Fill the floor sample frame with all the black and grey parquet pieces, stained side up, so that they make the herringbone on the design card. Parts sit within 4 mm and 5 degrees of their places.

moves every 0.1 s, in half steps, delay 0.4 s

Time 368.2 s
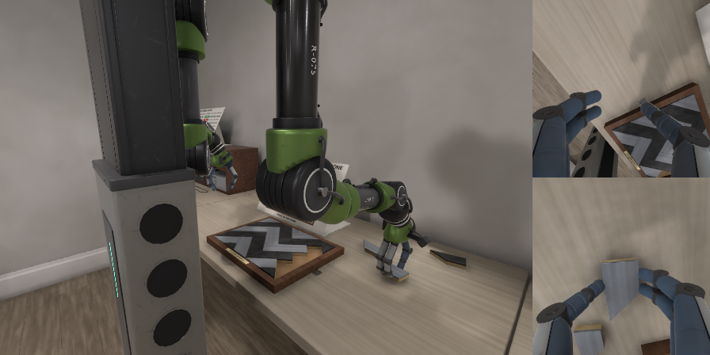C513 R590605411498600498413497451043t500470645i512530646m488530647e512527349 L452569509497600499600503508052t500535645i512466646m488466646e447526424

R484484505500526500500
R482492505500534500500
R480498507500538500500
R478500507500542500500
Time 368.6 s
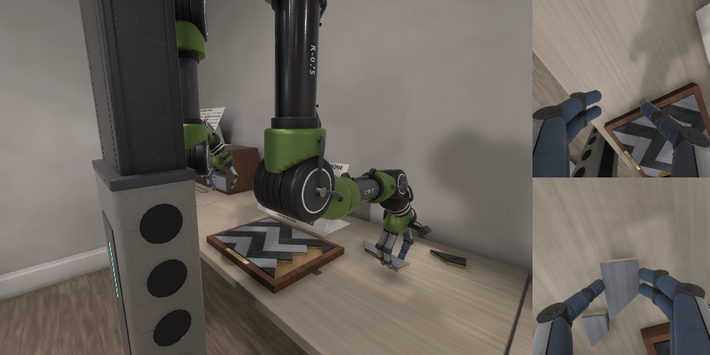C513 R590597412497600499411497455043t500470645i512530646m488530647e511527348 L452569509497600499600503508052t500535645i512466646m488466646e447526424

R478498507500542500500
R478496507500542500500
R481498509500542500500
R481498509500542500500
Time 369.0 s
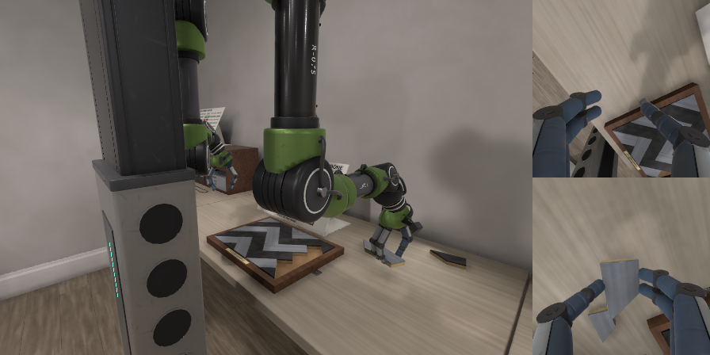C513 R587595413497600500404497472043t500470645i512530646m488530647e511527348 L452569509497600499600503508052t500535645i512466646m488466646e447526424

R481500509498542500500
R479498509498542502500
R479500509500542502500
R479498511500542500500
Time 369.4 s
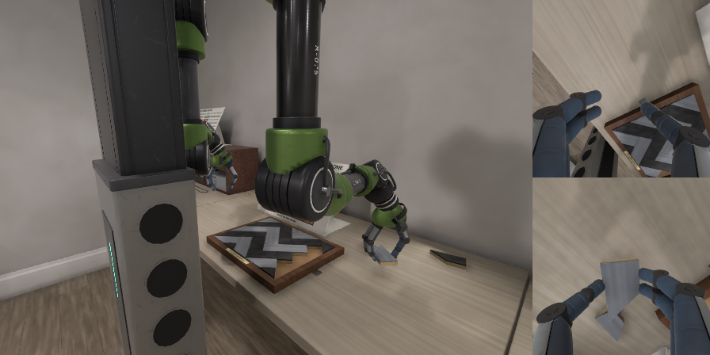C513 R583595414497600501400497498043t500470645i512530646m488530647e512527348 L452569509497600499600503508052t500535645i512466646m488466646e447526424

R479498509500542500500
R479498509500542500500
R479500509500542502500
R481498511500542500500
